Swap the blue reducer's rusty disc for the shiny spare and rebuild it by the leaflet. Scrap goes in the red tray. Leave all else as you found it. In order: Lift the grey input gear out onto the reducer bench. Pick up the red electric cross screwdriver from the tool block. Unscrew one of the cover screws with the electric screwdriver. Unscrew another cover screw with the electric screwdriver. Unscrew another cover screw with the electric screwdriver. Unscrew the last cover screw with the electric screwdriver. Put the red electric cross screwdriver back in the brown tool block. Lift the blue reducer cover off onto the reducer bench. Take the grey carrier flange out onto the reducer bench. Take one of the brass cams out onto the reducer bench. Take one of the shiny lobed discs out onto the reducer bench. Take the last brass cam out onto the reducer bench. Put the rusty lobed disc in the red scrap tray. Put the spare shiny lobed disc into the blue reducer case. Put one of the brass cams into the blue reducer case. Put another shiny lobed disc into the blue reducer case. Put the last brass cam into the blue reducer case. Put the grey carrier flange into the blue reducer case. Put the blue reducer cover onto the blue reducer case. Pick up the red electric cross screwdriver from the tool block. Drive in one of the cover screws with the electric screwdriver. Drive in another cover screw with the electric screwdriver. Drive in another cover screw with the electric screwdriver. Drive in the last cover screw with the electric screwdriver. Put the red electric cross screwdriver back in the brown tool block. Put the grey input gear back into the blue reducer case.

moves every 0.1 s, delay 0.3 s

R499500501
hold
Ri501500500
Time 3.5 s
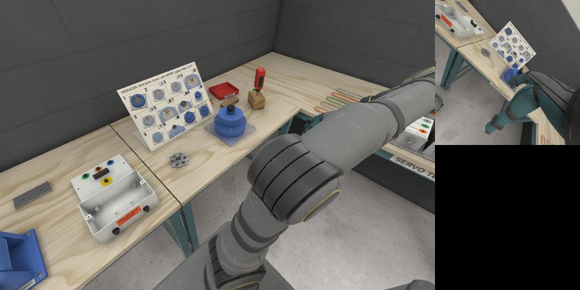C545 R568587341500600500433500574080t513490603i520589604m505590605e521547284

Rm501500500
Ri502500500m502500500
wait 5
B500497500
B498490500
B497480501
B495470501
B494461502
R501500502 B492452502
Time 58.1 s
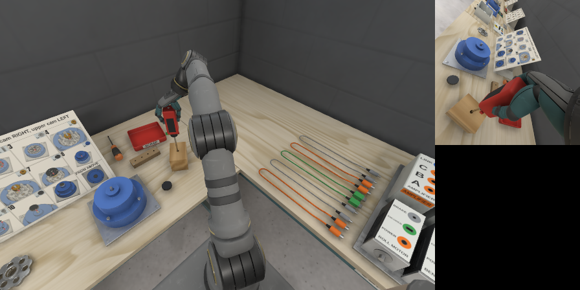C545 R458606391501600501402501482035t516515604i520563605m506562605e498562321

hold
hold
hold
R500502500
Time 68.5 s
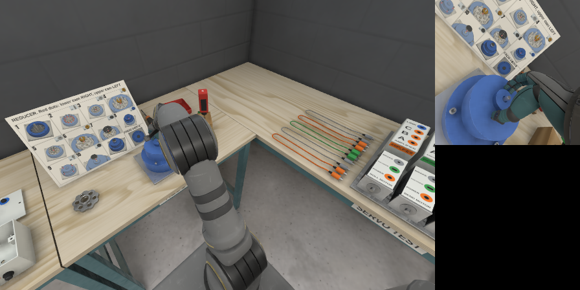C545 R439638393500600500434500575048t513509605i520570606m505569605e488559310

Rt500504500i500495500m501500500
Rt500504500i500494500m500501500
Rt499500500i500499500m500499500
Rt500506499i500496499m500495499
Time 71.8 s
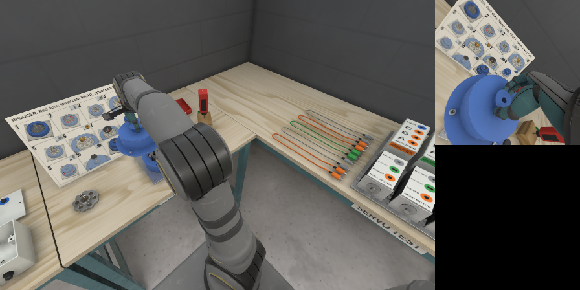C545 R430605376500600500445500584035t513515605i520563605m506564605e493551293

R482537467499509501500
R484540470499508500500
R485542472500507500500e479506490
R486543474500506500500
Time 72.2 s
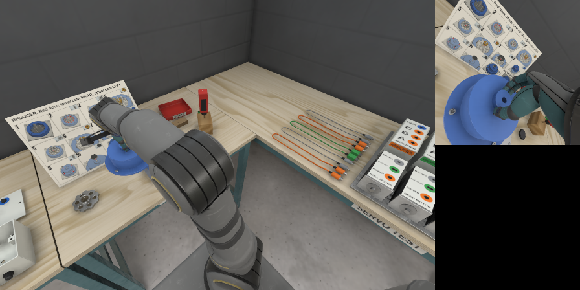C545 R422615363500600500456500590035t513515605i520563605m506564605e492550288

R487544477500505500500
R490542481500504501500
R493539486500503500500
R497532492
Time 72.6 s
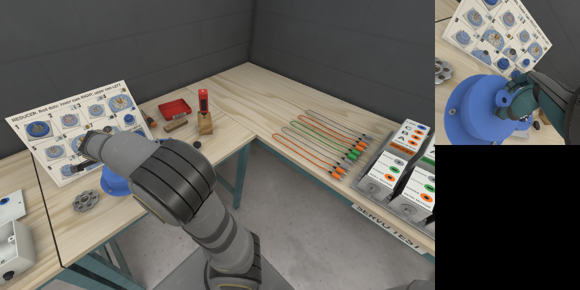C545 R417630352501600500464500593035t513515605i520563605m506564605e486552285

R499525496500501500500
R500517499
R501511500
R501506501
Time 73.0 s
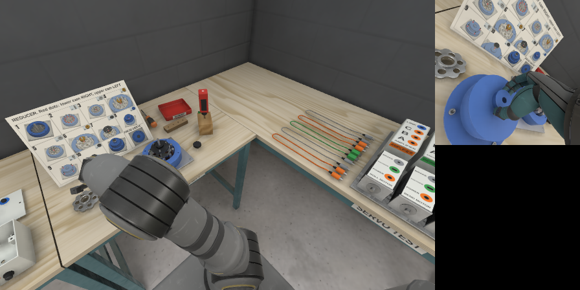C545 R413644347501600500468500595035t513515605i520563605m506564605e478556283

hold
hold
hold
R501500501t501515497i499493499m500493498
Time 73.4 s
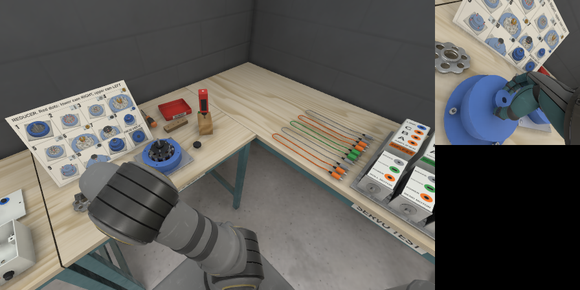C545 R413650346500600500468500595035t513515605i520563605m506564605e474558282

Rt500506499i500497499m500497499
Rt500499500i500501500m500501500
Rt500499500i500501500m500501500
Rt500498500i500502500m500502500
Rt500498500i500502500m500502500
Rt500495500i500505500m500505500
Rt500492500i500508500m500507500
Rt500494500i500506500
hold
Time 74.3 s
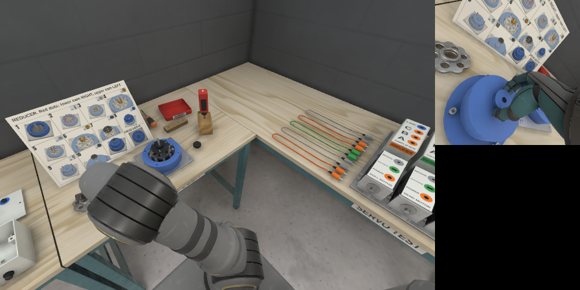C545 R413650347500600500468500595040t513512605i520565605m506566606e474558282

R500499500
R500494500
R500488501t499500500
R501481502
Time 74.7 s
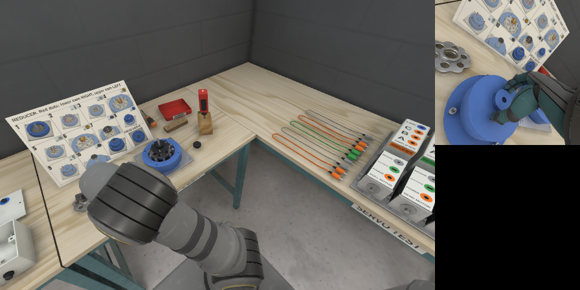C545 R413650347500600500468500595054t513506605i520572605m506573606e474558282

R503477505499498501500
R508476514498496503500
R514478525498493505500
R522479539497491506500
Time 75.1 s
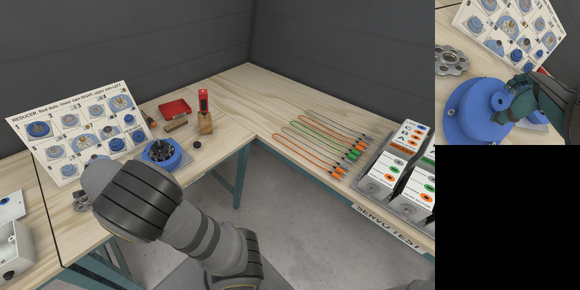C545 R413646347500600500468500595054t513505605i520572605m506573606e476557283

R528480548496490506500
R531478555496490506500
R532478558497490507500
R533478559497490507500
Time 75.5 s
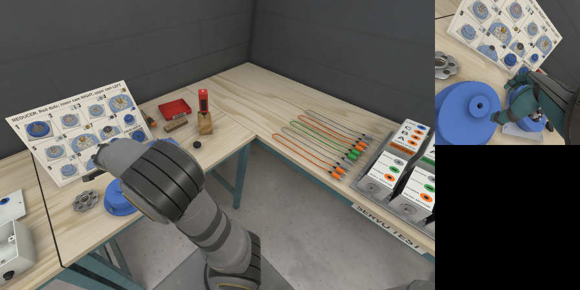C545 R418639355495600497460501592054t512505605i520572605m506573606e483553287

R533479559497489507500
R532481556497489507500
R529483551497489507500
R523488539497491506500
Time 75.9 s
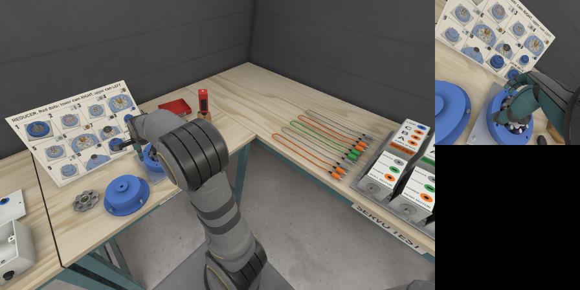C545 R428631375488599491450502586054t512505605i520572605m506573606e492553299

R515492526498493505500
R508496513
hold
hold
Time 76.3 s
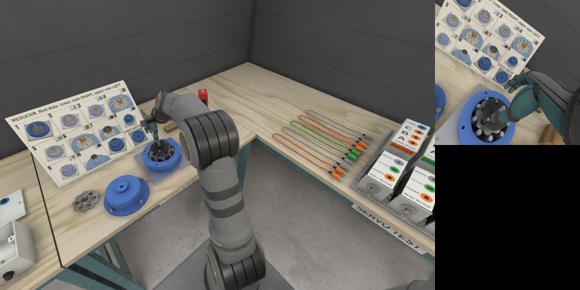C545 R437626390482597486440501580054t512505605i520572605m506573606e497556311

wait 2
Rt500499500i499503501m499497499
Rt500494500i497508501m499482492
Rt500488500i495512500m499470478
Rt500486499i494512498m500470465
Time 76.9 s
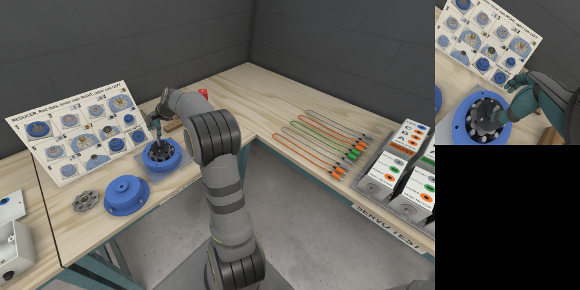C545 R439625393481597485438500578054t512505605i520573605m506573605e498558313

Rt501490498i498508498m499482470
Ri498505498m500493480
Ri498502499m501498491
Rt500499500m501499495
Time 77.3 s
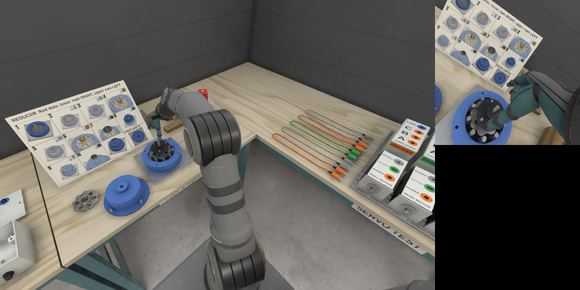C545 R439625392481597485438500578057t512493604i516586605m504540577e498558313

hold
Rt500502501i499499500m500500499
Rt500509500i499494501
R500501501t500511496i500489494
